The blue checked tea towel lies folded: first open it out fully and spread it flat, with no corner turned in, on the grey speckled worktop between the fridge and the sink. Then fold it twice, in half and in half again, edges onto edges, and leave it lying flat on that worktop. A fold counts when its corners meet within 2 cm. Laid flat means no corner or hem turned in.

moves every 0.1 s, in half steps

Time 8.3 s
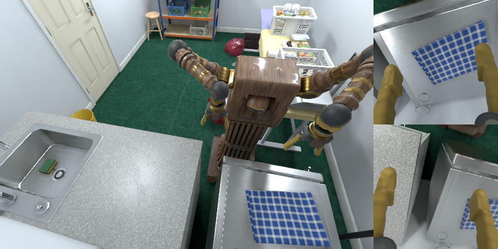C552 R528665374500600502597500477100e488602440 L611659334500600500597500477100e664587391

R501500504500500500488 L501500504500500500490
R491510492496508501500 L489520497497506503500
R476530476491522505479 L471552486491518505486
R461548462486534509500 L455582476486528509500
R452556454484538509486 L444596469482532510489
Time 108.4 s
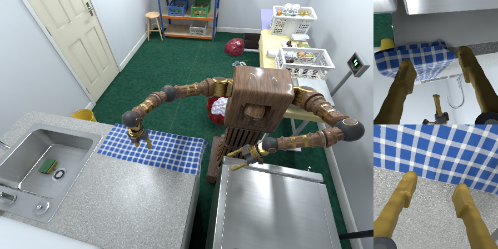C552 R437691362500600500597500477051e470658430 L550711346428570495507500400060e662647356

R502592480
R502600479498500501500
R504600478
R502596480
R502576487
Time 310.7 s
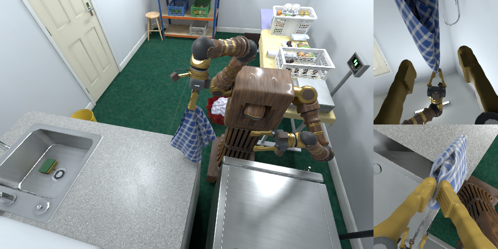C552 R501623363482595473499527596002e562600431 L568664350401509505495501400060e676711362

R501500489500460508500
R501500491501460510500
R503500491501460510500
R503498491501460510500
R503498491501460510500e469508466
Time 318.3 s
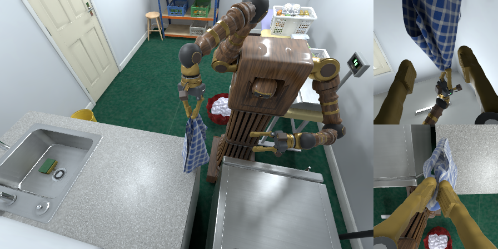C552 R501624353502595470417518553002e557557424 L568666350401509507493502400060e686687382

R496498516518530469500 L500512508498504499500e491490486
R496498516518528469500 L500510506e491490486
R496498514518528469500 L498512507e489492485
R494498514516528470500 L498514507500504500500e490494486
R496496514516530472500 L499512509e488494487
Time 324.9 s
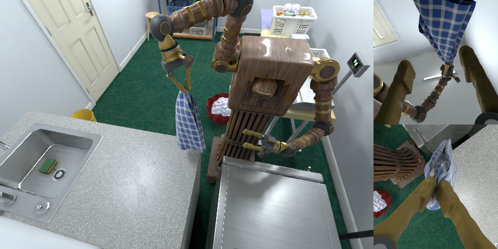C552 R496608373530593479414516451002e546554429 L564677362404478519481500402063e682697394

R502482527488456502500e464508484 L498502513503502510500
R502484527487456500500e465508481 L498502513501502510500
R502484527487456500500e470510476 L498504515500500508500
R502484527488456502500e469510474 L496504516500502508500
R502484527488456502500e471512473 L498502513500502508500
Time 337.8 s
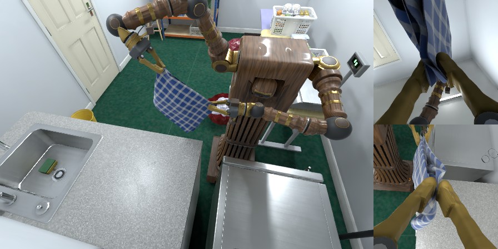C552 R472602397568567470461498408002e508558443 L521645389401499515485497401004e644640354

R461516529491512478500e424542513 L500458515495504470500e490332501
R463518530491512478500e428544516 L500458515495502470500e489332520
R465520530489514478500e435544512 L500458515495502470500e488334537
R467524529489514478500e441544506 L502460514495502470500e492346549
R471524528490514480500e447542504 L502460514495504470500e492364557
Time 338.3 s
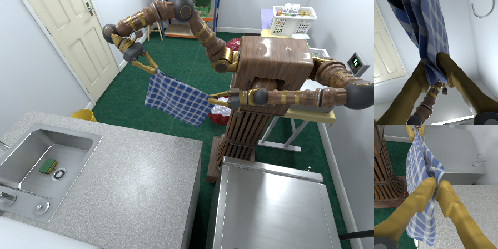C552 R464607402575552459452499412002e496564451 L521638391404521517482497402004e640600359

R473526527490516480500e451542503 L502458512495502470500e497386559
R476528524488516481500 L502458514495502470500e499408559
R479528525487516479500 L502458514495502470500e499430552
R482528524485516479500 L502460514497502470500e499446544
R484530524487516479500 L502460514498502471500
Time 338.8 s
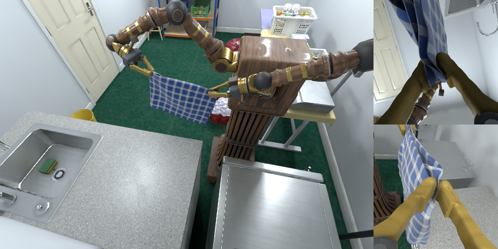C552 R459613406576536446442499418002e488570458 L521630393411541518480499402004e638575376

R488532522486516481500e467532489 L502460514496502472500
R490534522486516481500e471530480 L503460516496504472500
R494534521486518481500e473530481 L503458516496504472500e491494511
R496532520486516481500 L502460514494504473500e488502502
R498522515490512488500 L503472510494502481500
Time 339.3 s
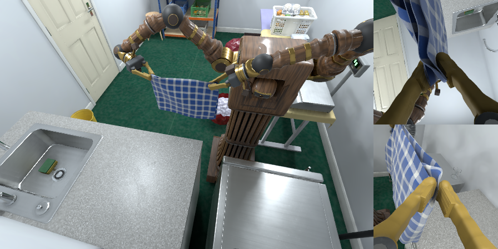C552 R457620410573519434433500426002e484574461 L521622395421559518478500403004e637566387

hold
L503494503499500496500
L503496503
R501500504
hold
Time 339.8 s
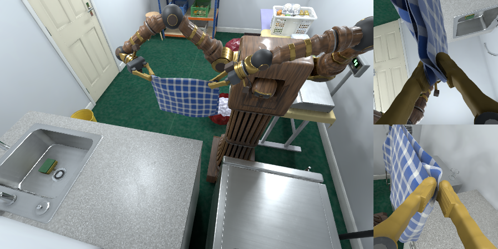C552 R456621410572518433432500427002e483575462 L521621395423562518478500403004e637565388

hold
hold
hold
hold
hold
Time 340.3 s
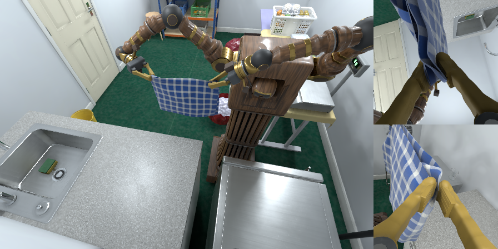C552 R456621411572518433432500427002e483575462 L521621395423562518478500403004e637565388

hold
hold
hold
hold
hold
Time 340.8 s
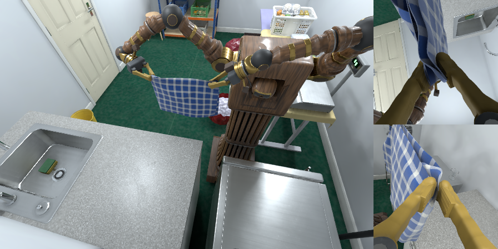C552 R456621411572518433432500427002e483575462 L521621395423562518478500403004e637565388

hold
hold
hold
hold
R501502504 L501500504
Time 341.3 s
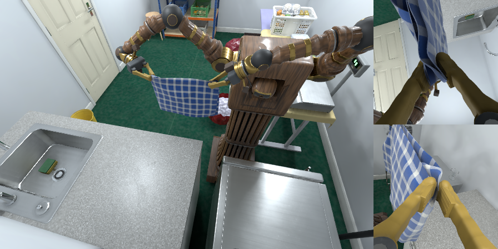C552 R456621411572518433432500427002e483575462 L521621395423562518478500403004e637565388

R501510504e490524480 L501508504e496538468
R501522504e490536480 L501522504e496552468
R501536504e492550480 L502536506e496566468
R501548504e489560478 L502546506e496574468
R501560504500500500500e487568479 L502558506e494580466
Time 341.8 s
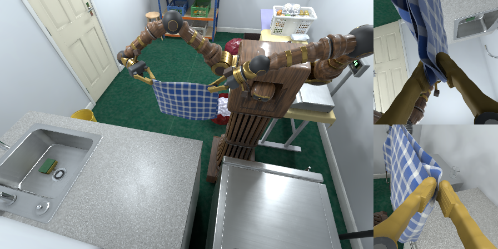C552 R456627410572518433432500427002e483581462 L521627395423562518478500403004e637571388

R501564504e487570479 L501560504e494580468
R502562506e487568479 L501560504e494580468
R502554506e489564478 L503552503e497578470
R502552506e492564480 L504550505e497578470
R501550504e492564480 L504550505e497578470
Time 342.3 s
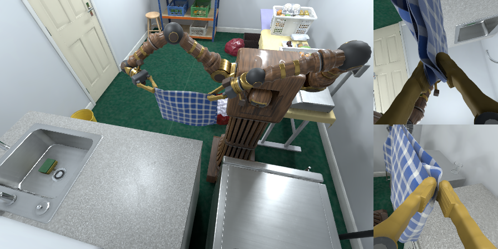C552 R457641411572517433432500427002e483593461 L521641395423562518478500403004e636583387

R501552504e490564480 L502552506e497578470
R501554504e490564480 L501552504e497578470
R501554504e490564480 L501550504e497578470
R501552504e490564480 L501550504e497578470
R501552504e490564480 L501550504e497576470
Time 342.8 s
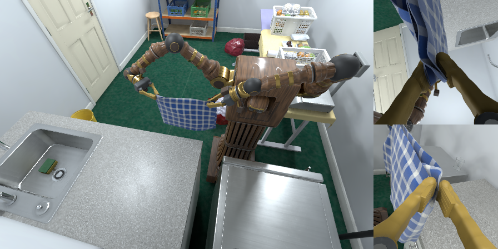C552 R456651411572517433432500427002e483604461 L521651395423562518478500403004e636594387

R501550504e492562481 L501548504e498574471
R501550504e492562481 L503548503e498574471
R501548504e492562481 L503548503e498574471
R501546504e492562481 L503546503e498574471
R501542504e494558481 L501540504e498574473
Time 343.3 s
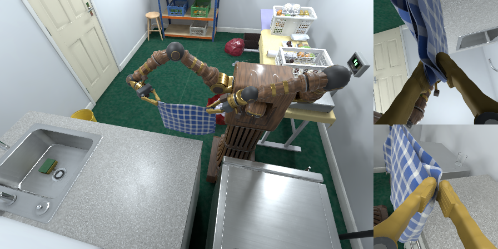C552 R456663411572517433432500427002e483615461 L521663395423562518478500403004e636605387

R501532504e495550483 L501528504e498564473
Re494534481 L502516506e498548473
Le498534473
hold
hold
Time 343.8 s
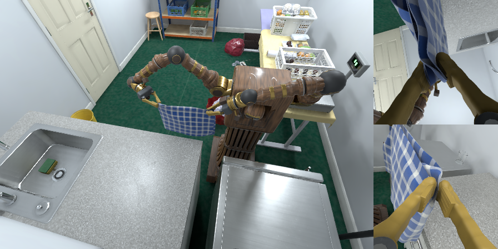C552 R456666411572518433432500427002e483620461 L521666395423562518478500403004e637611388

hold
hold
R499516502503508491500 L502518501501500502500
R497532503509518483500 L502536501501498504500
R494546502512524478500 L500552500502498506500
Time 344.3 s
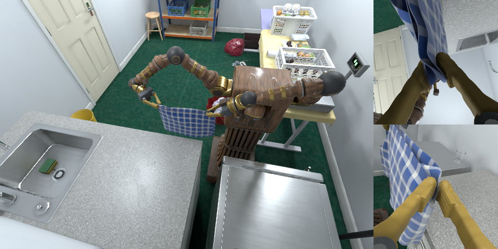C552 R456668410570516430429504430002e483621461 L521669395423561518478500402004e636611387

R493546498514526477500 L499554496502498506500
R492536480518524484500 L498542480505496503500
R490524459520522492500 L495528458508494500500
R489514443524518497500 L491514442512492498500
R487512437525518499500 L491510436514490498500
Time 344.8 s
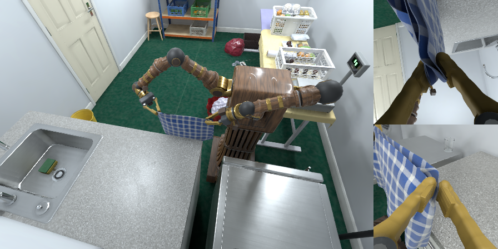C552 R454676403559519421419522445002e483621457 L519677388421559518482505402004e634617381

R488514439527518500500 L491514438516490497500
R488520441530516501500 L492520440516488497500e497574436
R489524443532516501500 L493524442516488497500
R491526442532514501500 L493524442515486500500
R489526445532514501500 L493526444515486500500
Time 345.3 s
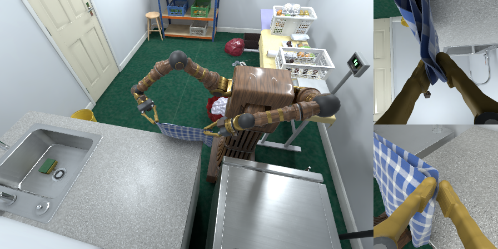C552 R452681390550536422414533460002e487618446 L517682375421558518490517402004e634626372

R490526447534514502500 L493526444515486500500
R489532445537516503500 L493532444516486497500
R491538444537516505500 L493540444516486497500
R489544445540516507500 L491546444516484497500
R489546445540514507500 L491546444516484499500
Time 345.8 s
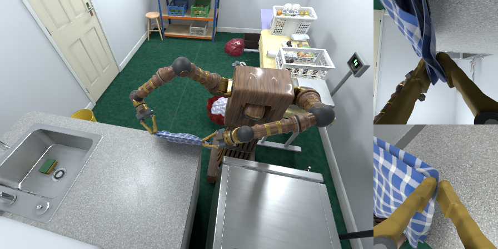C552 R450687379542555428411539477002e492618432 L515689364420557517499527404004e632635367

R489548445540514507500 L493546444516484499500e484588463
R491548444540514507500 L495548443516484497500e485590465
R491546444538512507500 L495548443514486498500e481586472
R489546445535510506500 L493546444512486498500e475584479
R489546445533508506500 L494546445510486499500e476584482
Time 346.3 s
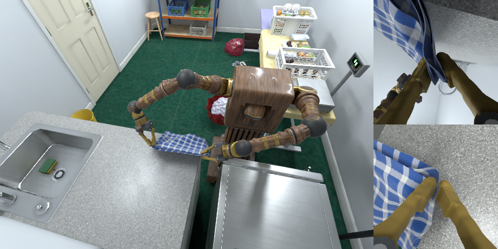C552 R447699365534576445408539497002e496624416 L512700350419557515510538408004e629647362

R489546445531508505500 L492546446510488499500e473592485
R490546447531506505500 L494546445510488497500e472594490
R491544450529506506500 L494542447510488497500
R494530466520504504500 L499530463506490498500
R499516484
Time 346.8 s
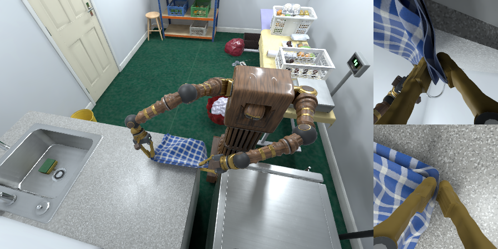C552 R445707355530586460407536507002e497636405 L510708340419557513516543411004e626660360

hold
R501498504
hold
hold
hold
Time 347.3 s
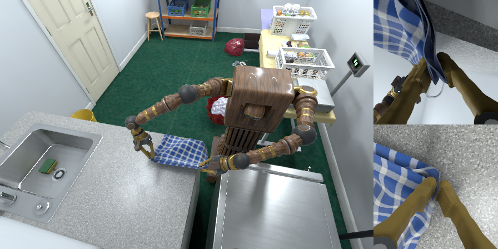C552 R445708354530587460407536508002e498636404 L510709339419557512517543412004e626661360

R490498501 L498498499509492501500
R482502495499500504500 L487502491519486500500
R474504491499502504500 L479504487525482501500e459564515
R472506490497502505500 L479504487528482502500e453566517
R470504490497502505500 L481504487528480502500e454564520
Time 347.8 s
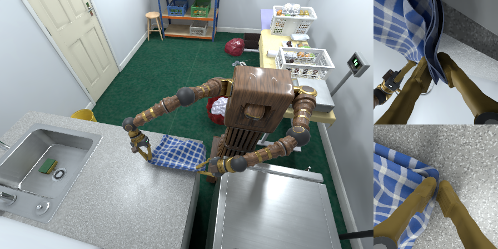C552 R441709352529587460407535509002e495640405 L506710337418555513524554419004e622665361

R472504490497502505500 L481504487530480501500
R470504490498502507500 L481506487530480501500
R472504492 L484504488528482502510
L494502494520486502500
hold
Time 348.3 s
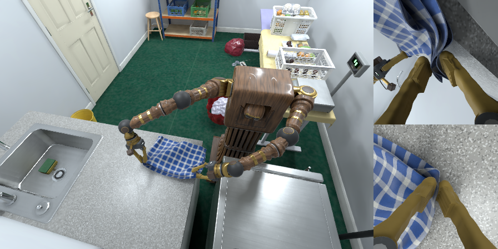C552 R435710349526588459406532509002e490647406 L501712333416552513532569435014e615672365

R504498505
L507496510500498500514
hold
hold
hold
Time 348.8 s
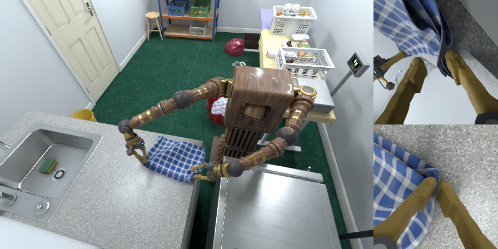C552 R435710349525588459406532509002e490647406 L501712333415551513533570436028e614673366

hold
hold
hold
hold
hold
hold
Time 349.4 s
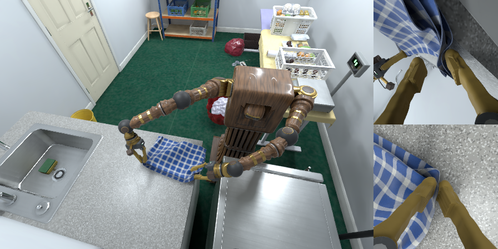C552 R435710349525588459406532509002e490647406 L501712333415551513533570436028e614673366

hold
hold
hold
hold
hold
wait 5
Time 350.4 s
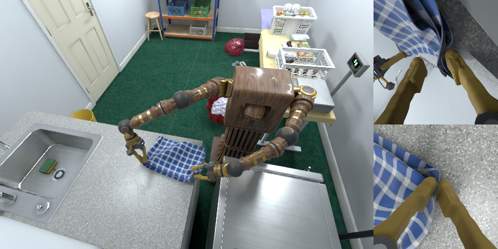C552 R435710349525588459406532509002e490647406 L501712333415551513533570436028e614673366

hold
hold
hold
hold
hold
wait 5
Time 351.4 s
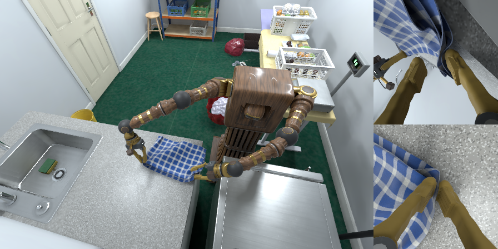C552 R435710349525588459406532509002e490647406 L501712333415551513533570436028e614673366

hold
hold
hold
hold
hold
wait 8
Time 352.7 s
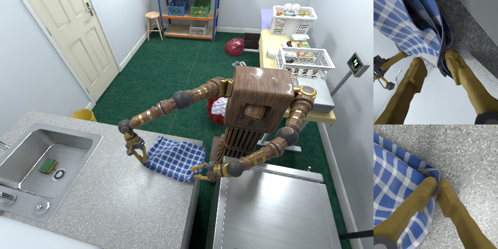C552 R435710349525588459406532509002e490647406 L501712333415551513533570436028e614673366

hold
hold
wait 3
L533494492
L556490472
L587480463500498500500
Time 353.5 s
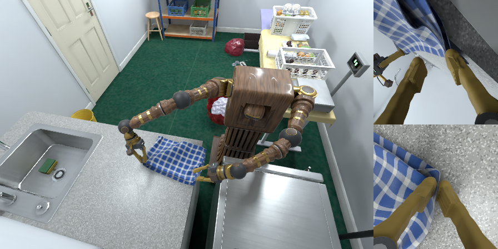C552 R435710349525588459406532509002e490647406 L504712330415551512533570436028e617672364

R504498505498500501500 L604468472498500501508e583478456
R492502502495502506500 L608458492489502497500e596452460
R481506500490504509500 L601452509480506496515e585440472
R472510498487506512500 L592448522471510494500e579436484
R466512498485506513500 L589448525469512493508e574438494
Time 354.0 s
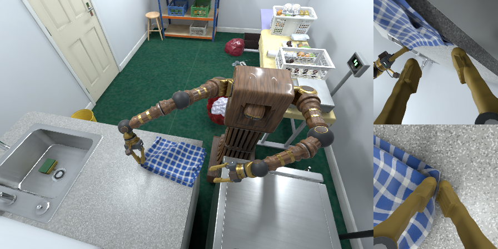C552 R431711348521586454404528509002e488648406 L526703328416554508532562428048e640658355

R465512496485506513500 L590448527466512492500e569440500
R465512496485506513500 L589448525466512492508e569444506
R467510495485504513500 L587446525464512492500e568448510
R468510499487504512500 L583450525466512492500
R480506502490504509500 L558464520
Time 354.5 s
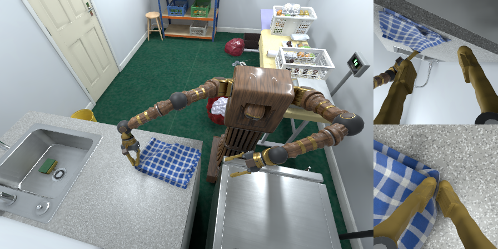C552 R423714346512583445403521510002e485651409 L545693332419559501529541414060e658640359

L531480513486506496500
R501500504
hold
R506498506501500502500
L499498504500500500500
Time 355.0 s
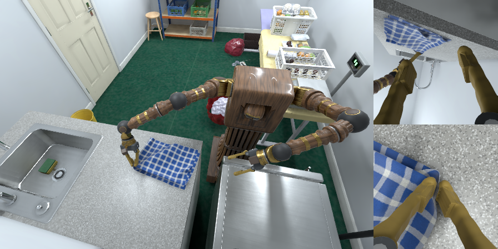C552 R421715346510582444402519511002e485652409 L547691333420560500528538412060e661637360

hold
L499498504
hold
hold
L501496504
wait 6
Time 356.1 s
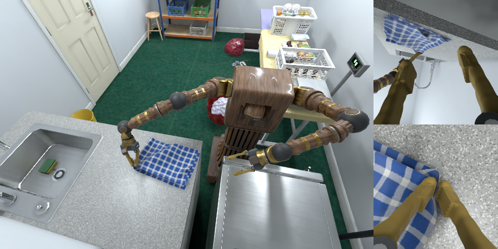C552 R421715346510582444402519510002e485652409 L547691333420560500528538412060e661637360

R497502503498504507500
R488506502497508511500
R482510501497512518500
R480510502497512518510
R487506504498508513500
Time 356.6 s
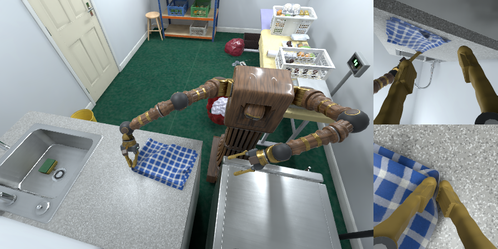C552 R418717345500582443402511516006e486650407 L547691333420560500528538412060e661637360

hold
hold
R504496505499502502513
hold
hold
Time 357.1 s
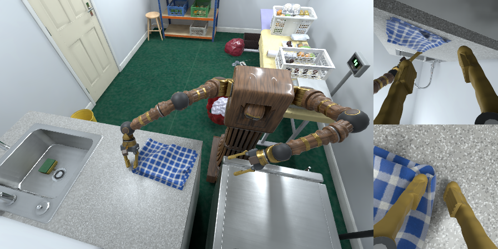C552 R417717345497581442402509517025e487650407 L547691333420560500528538412060e661637360

R504498505500500500500
hold
hold
hold
R508460520
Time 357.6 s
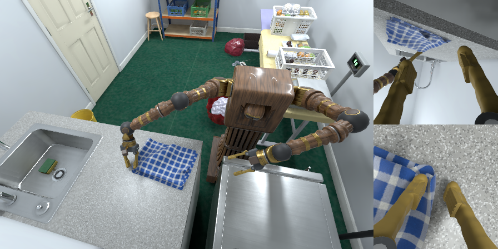C552 R417717345497582442402509517025e487650407 L547691333420560500528538412060e661637360

R516426537
R537416560502500501500
R560434578506502500500e552416501 L502496506
R576452590510502499500
R583460594511502496500
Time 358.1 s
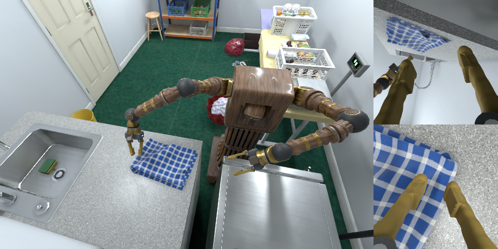C552 R426703358496583444402508519025e496631410 L547691333420560500528538412060e661637360

R586460595511502496500
R580464590511502496500
R558474566
R533486538506500498500
hold
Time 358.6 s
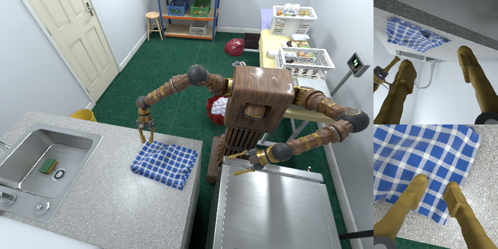C552 R439697371496586449402508520025e509617413 L547691333420560500528538412060e661637360

hold
hold
hold
L490500509470518503497
L481502514441536506495
L474504518418550506500
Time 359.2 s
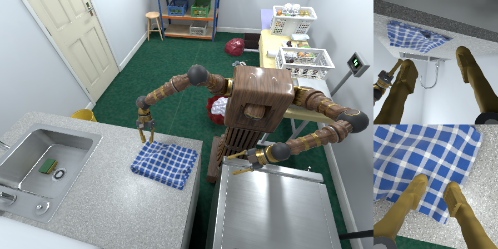C552 R439697371497586450402508520025e509617413 L545691333419559499520526405055e660638360

L472504519413554508497
L473506521410556507500
L474506523411556509497
L474504523411556509500
R499500504 L472504523411556509497
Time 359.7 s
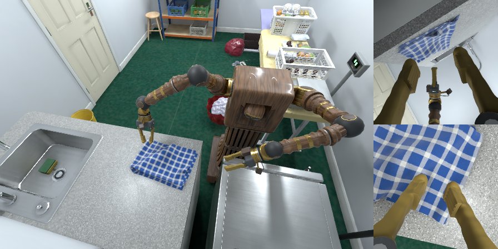C552 R439697371497586450402508520025e509617413 L540693336416553497484469406049e659643357

R500506508504500501500 L472504523409556509500
R500514513509500501500 L472504523409556509497
R501518516513500500500 L474504523409556509500
R501520518513502502500 L474504523411556509497
R501522518513502502500 L474504523411556509500
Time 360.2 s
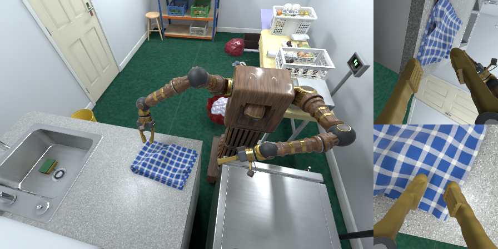C552 R439700373497589454402507521025e510618411 L534694340412547500457420459040e657655353

R500522519513500502500 L472506523411554509500
R500522519515500500500 L461510529410552507500
R500522519515500500500 L447516539410548507500
R500522519513500502500 L434518545410546507500
R501522518513502502500 L431518548408544507500
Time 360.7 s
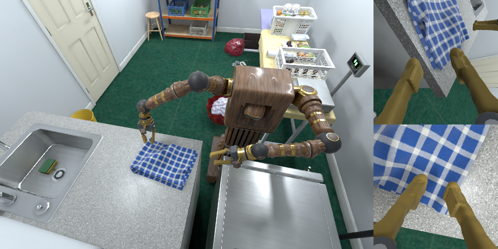C552 R439705377496593464402504522025e510621408 L524697345411544506461417539040e649666352

R501522518513502502500 L431518548408544505500
R501522518513502502500 L431520548408544505500
R500522519513500500500 L431520548409544505500
R500520519513500500500 L433520548410542507500
L433518548410542507500
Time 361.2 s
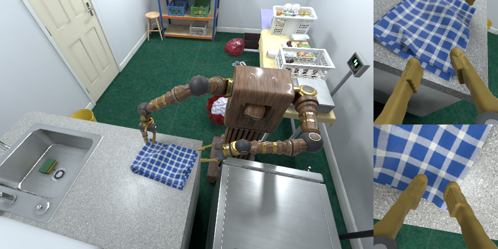C552 R439710379494596472403501523025e511625404 L510701353411544506484455588040e634669356

R500506508 L439518546414540506500
R501500504502500501500 L457512536439528504500
hold
R503498503 L498500513488504502500
hold
